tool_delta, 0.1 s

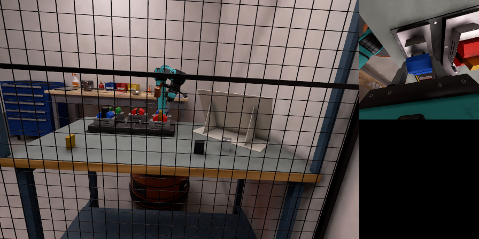R -72 232 1132, -29 96 0, 0 0 -100, 56. Base. Camera 346, 1 25 97, 100 -6 0

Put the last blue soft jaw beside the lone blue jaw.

R501501507500499500490 B500500500
